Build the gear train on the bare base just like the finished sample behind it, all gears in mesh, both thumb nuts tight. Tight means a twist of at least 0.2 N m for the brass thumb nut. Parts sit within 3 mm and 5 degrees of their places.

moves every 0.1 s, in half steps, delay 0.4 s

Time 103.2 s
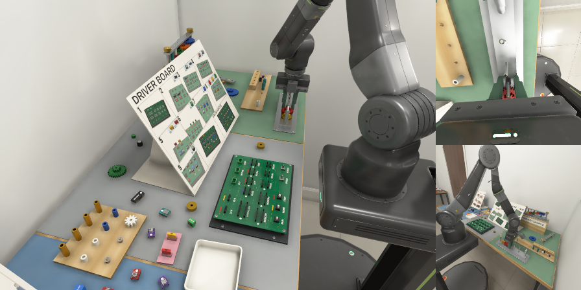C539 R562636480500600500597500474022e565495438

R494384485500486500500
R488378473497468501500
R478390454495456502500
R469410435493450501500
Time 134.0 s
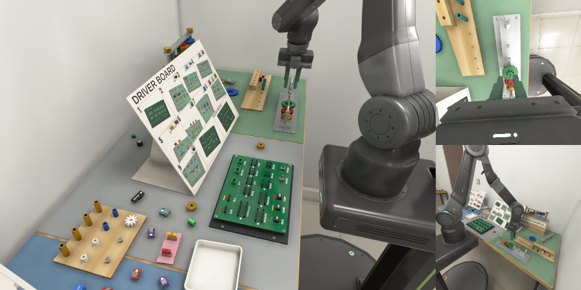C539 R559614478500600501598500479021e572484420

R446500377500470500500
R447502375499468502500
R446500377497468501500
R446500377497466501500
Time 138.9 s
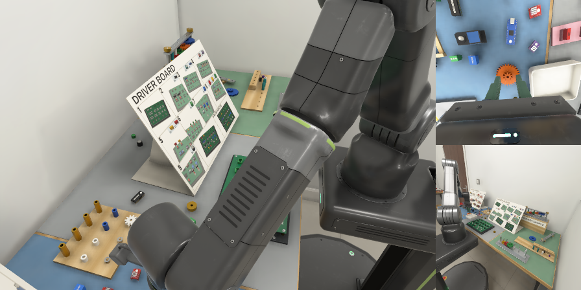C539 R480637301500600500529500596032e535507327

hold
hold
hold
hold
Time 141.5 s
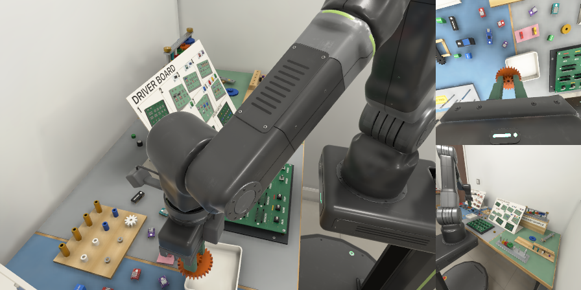C539 R489609321499600500539501592022e552486349

R555498621503530499500
R555498621503530499500
R555500621500532500500
R553500620500534500500
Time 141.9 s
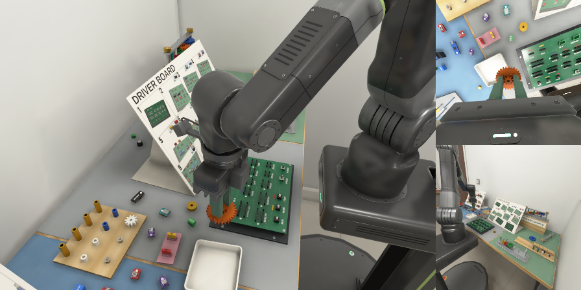C539 R501609347500600499556501583022e561480363

R553500620503534499500
R555500621503534499500
R555498621503534499500
R553498620503534499500
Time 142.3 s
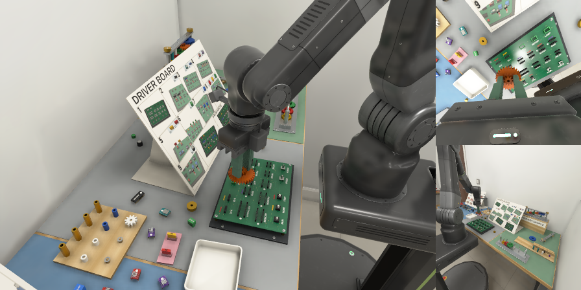C539 R511609369500600499572501570022e567477371

R553500620503534499500
R554500623503534499500
R552500622503534499500
R552500622503532499500
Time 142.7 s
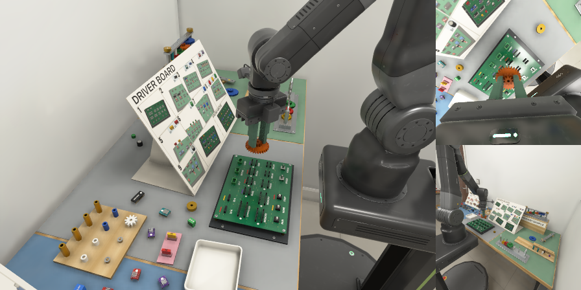C539 R524609398500600499589501547022e575475381

R554500623503532499500
R554500623503532499500
R552500622502530496500
R552500622502528496500
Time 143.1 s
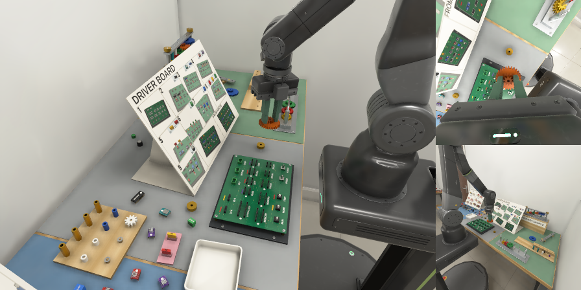C539 R534609420499600499597501526022e576475387

R554500623503526499500
R553500620503524499500
R549502611501522498500
R545504602501518498500
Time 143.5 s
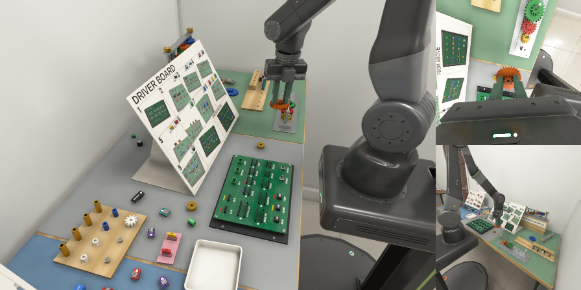C539 R547609449500600499600500500022e573478401

R539510587503514499500
R531518572503510499500
R521526553503508499500
R513528534501506498500
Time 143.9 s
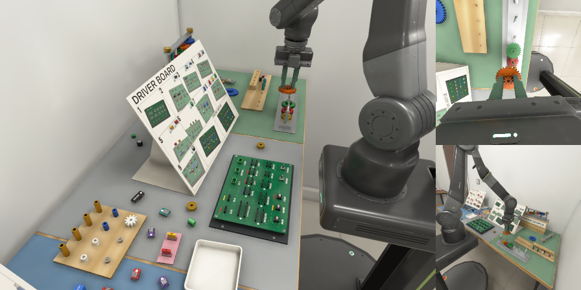C539 R557609471499600499599500484022e573481413

R507526517500504500500
R503522506
R502514501
R501508498
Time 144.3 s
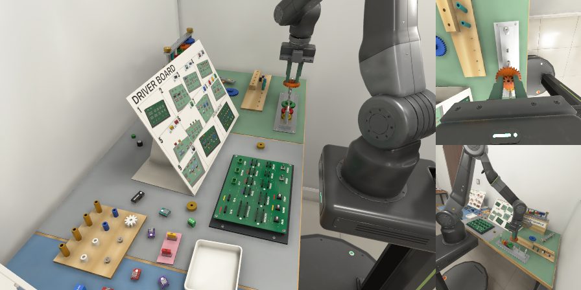C539 R564614488500600500597500475022e573487427

hold
hold
R499500497
hold
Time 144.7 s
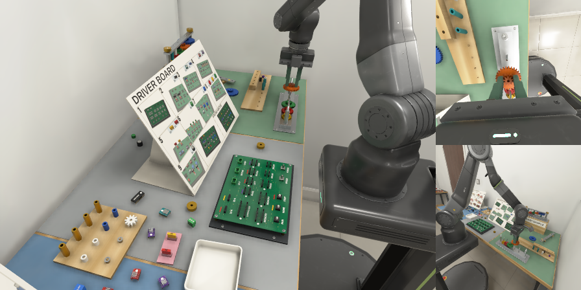C539 R564618490500600500597500474022e572489430

hold
R501498498
hold
R500498496
hold
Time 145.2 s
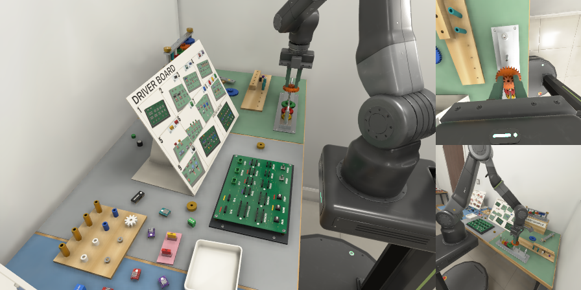C539 R564619490500600500597500474022e572489431

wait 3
R500500500
R500504500
R501508498
R499510497
R499510497
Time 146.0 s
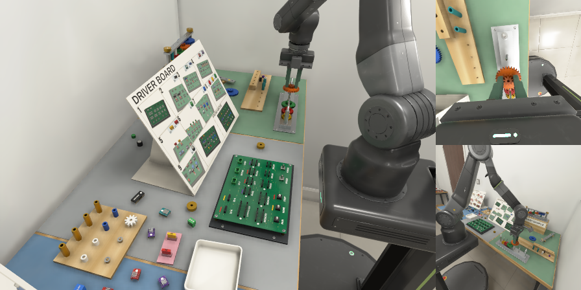C539 R564619489500600500597500474022e572489431

R501510498
R501510498
R501510498
R499510497
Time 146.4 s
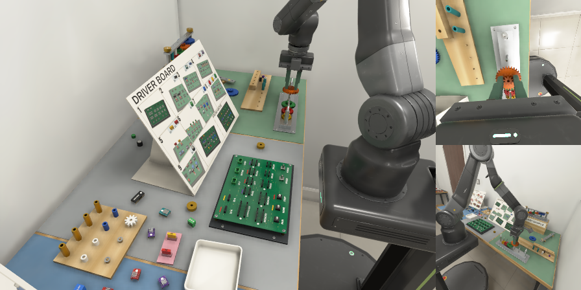C539 R564621489500600500597500474022e571490432

R501510498
R501510498
R501510498
R499510497
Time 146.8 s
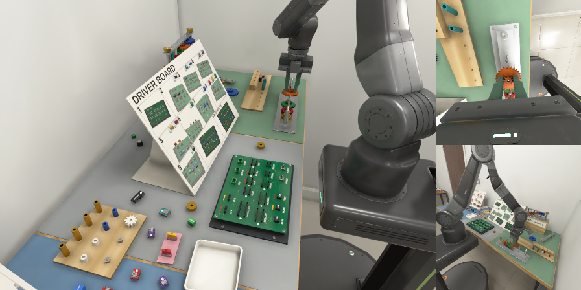C539 R564623489500600500597500474022e571491433

R499510497
R500510500
R500510500
R501510498
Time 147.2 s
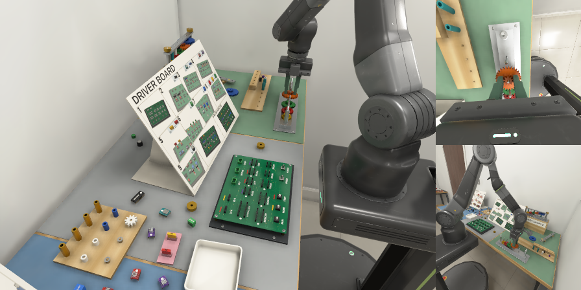C539 R564626489500600500597500474022e570492435

hold
hold
hold
R501502498500500500510
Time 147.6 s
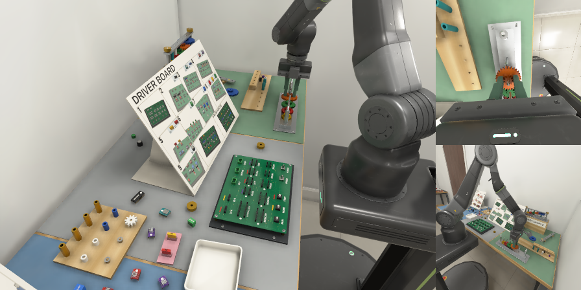C539 R564629489500600500597500474022e569493437

R501502498500500500509
hold
hold
R499492497
R499474497
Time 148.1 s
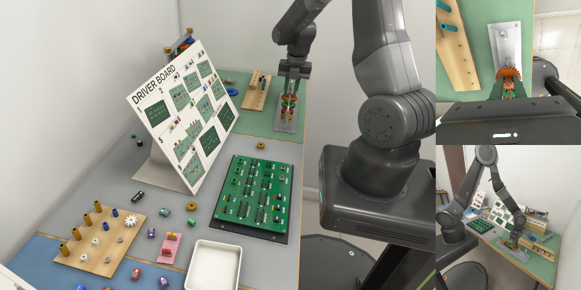C539 R564629489500600500597500474022e569493437

R498456504
R492442519500494500500
R486438538500482500500
R475446562500462500500
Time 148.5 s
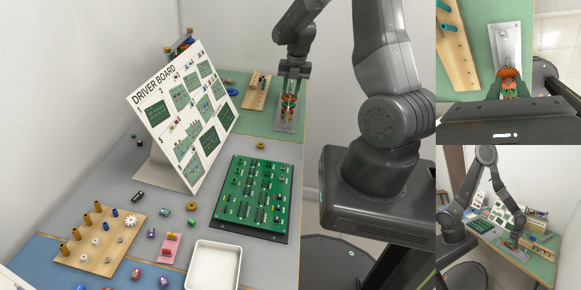C539 R564628489500600500597500474031e569493437

R468460580500442500491
R463476594500426500500
R461490600500418500500
R461504600502416501500
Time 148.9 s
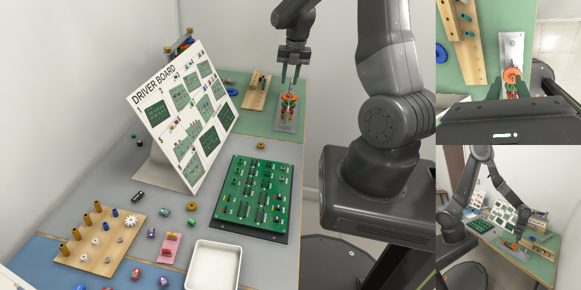C539 R562616495500600500599500484031e571490432

R464518592502424501500
R469534577502442501500
R477546556502460501500
R486550534
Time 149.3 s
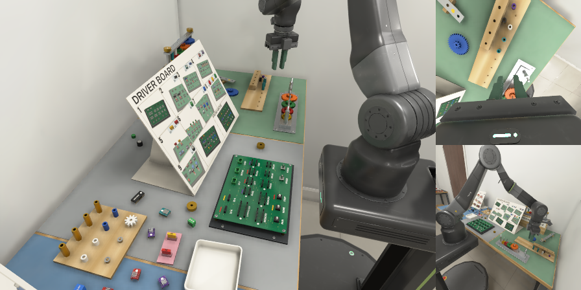C539 R553612519500600499589501545022e566500445

R494548515503496499500
R498538504
R500526500
R501514498
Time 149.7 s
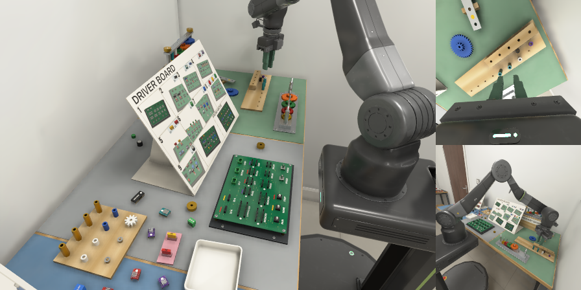C539 R547621532500600499571501571022e562512456

R501508498
hold
hold
hold
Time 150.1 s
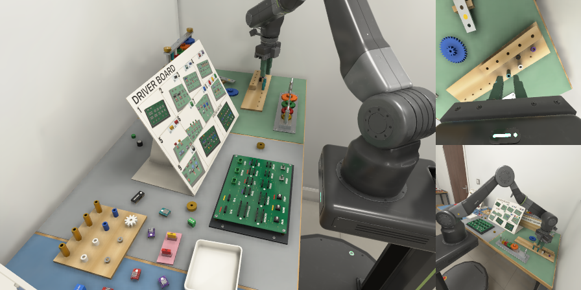C539 R547628533500600500571500571022e560515458

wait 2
R504510497
R504524497
R502528496
R501522498
R501516498
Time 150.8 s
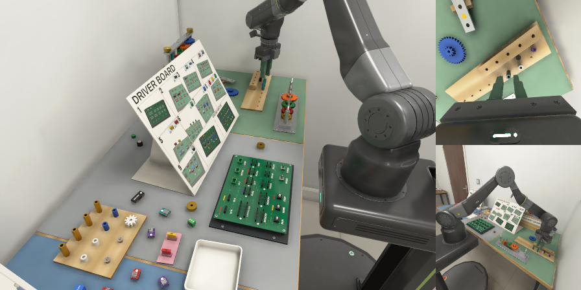C539 R547629533500600500571500571022e560516459

R501510498
hold
hold
hold
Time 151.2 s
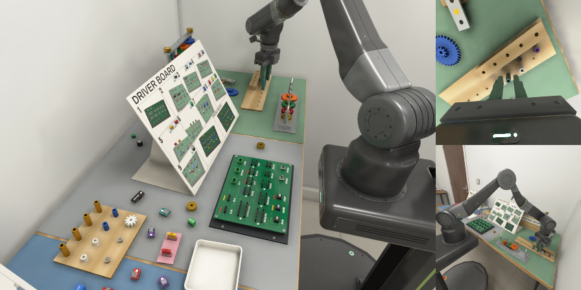C539 R547635533500600500571500571022e560519461

hold
hold
R501498498500500500478
hold
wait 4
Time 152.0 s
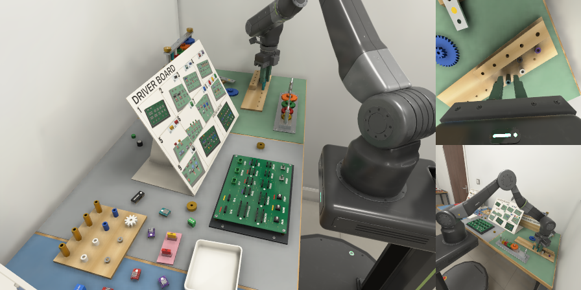C539 R547635533500600500571500571022e559519461

R501486498
R501468498
R502442496
R503416495
R508406486500504500500
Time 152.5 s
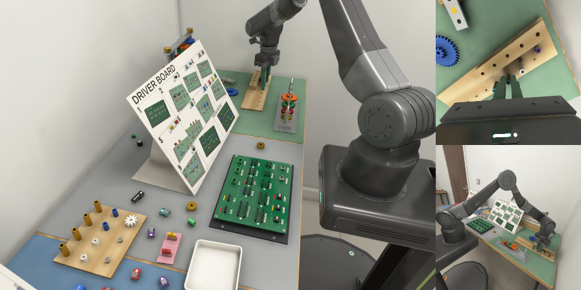C539 R547634533500600500571500571010e560519461

R515412472500512500500
R529430452499530502500
R540448431499556502500
R549468415498576499500
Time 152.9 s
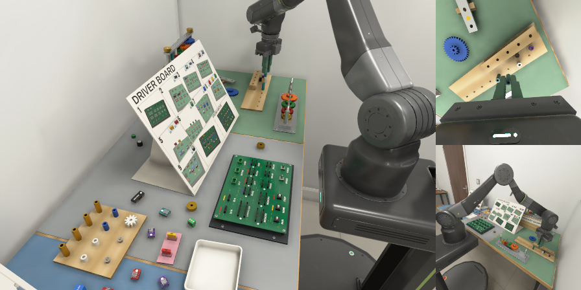C539 R548621533500600500571500570010e561513457

R552484410498584499500
R550500416500582500500
R546512425500572500500
R534522439498556499500
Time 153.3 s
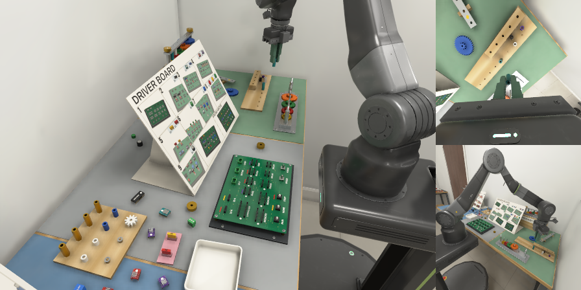C539 R556607518500600500592500538010e568497442

R524528456498538499500
R514530474500524500500
R507526488500512500500
R503520495500506500500
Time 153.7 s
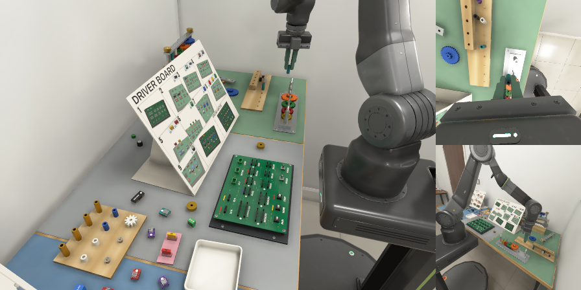C539 R565609504500600500600500490010e573491434

R502512496
R499506497
hold
hold
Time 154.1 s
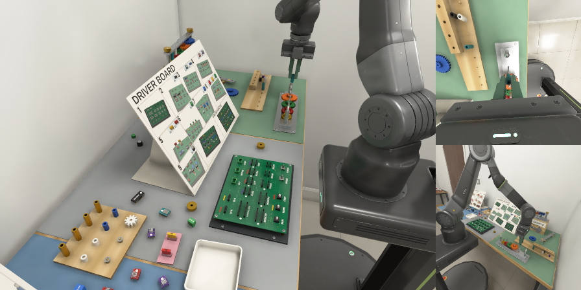C539 R567615499500600500597500474010e573491434

hold
hold
R500500500
R502504501
R501508498
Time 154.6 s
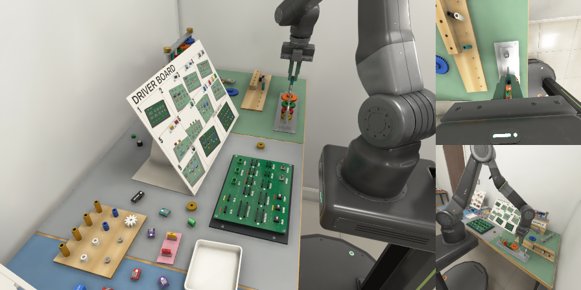C539 R567616499500600500597500474010e573491435

R501510498
R499510497
R501510498
R501510498
R501510498
R499510497
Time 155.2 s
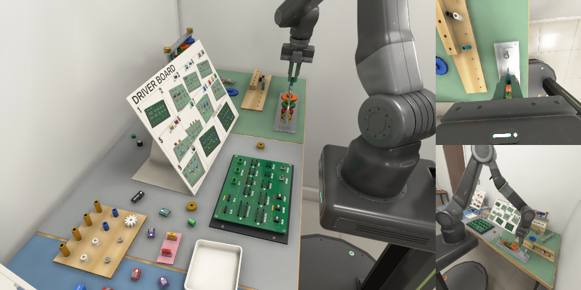C539 R567618500500600500597500474010e573492436

R499510497
R501510498
R501510498
R501510498
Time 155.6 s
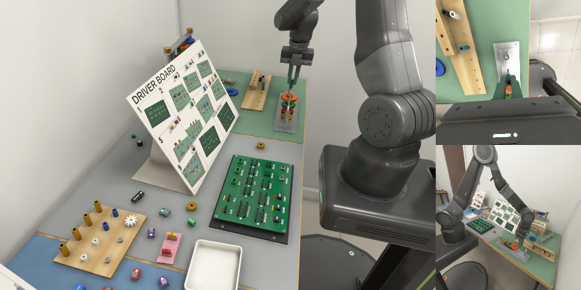C539 R567621500500600500597500474010e572493438

R499510497
R499510497
R501510498
R501510498
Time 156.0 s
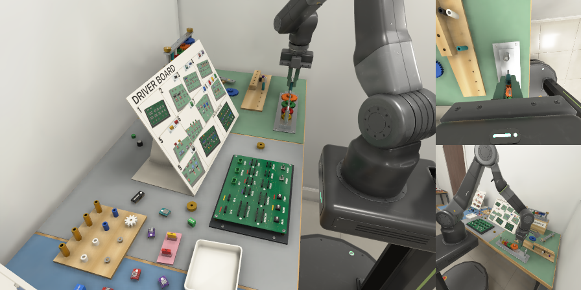C539 R567623500500600500597500474010e572494439

R501510498
R501510498
R501510498
R501510498
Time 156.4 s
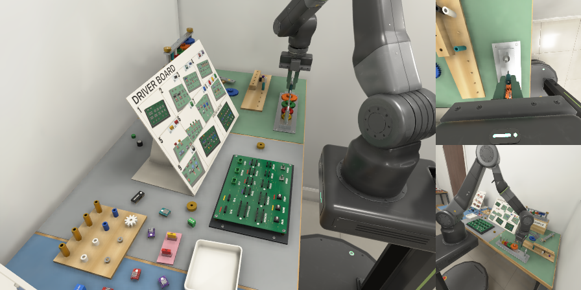C539 R567626500500600500597500474010e571496441

R499510497
R499510497
R501510498
R501510498
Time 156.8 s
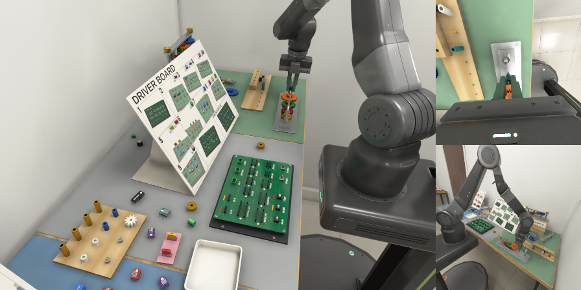C539 R567628500500600500597500474010e571496442

R501512498
R501510498
hold
hold
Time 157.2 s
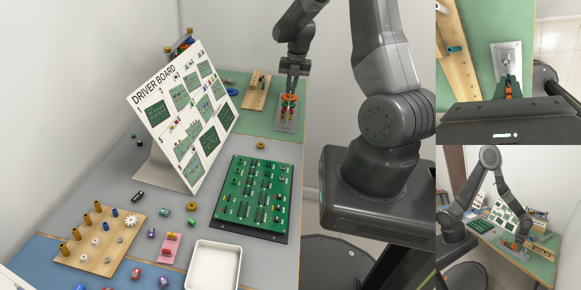C539 R567631499500600500597500474010e570498444

R501500498500500500511
hold
hold
hold
hold
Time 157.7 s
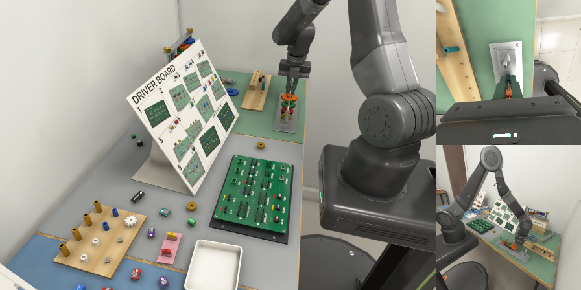C539 R567632499500600500597500474010e570499445

hold
R499492497
R499474497
R498454499
R492436502
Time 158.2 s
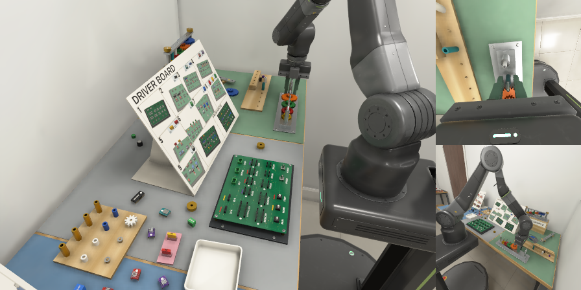C539 R567633499500600500597500474021e570499445

R477430508500498500500
R456436515500490500500
R432450524500482500511
R408464534500474500500
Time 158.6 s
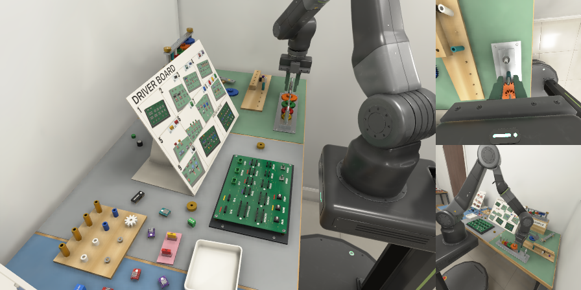C539 R567626500500600500597500474021e571496442

R392476539500466500500
R384488541500460500500
R384498541500458500500
R387506541502460501500
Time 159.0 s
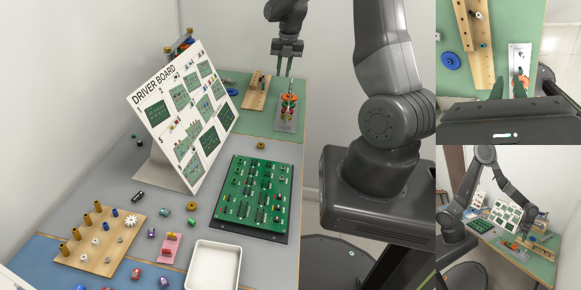C539 R555613504500600500599500483021e569493436

R395514538501466503500
R409526533501472503500
R432538524500480500500
R458544514500490500500
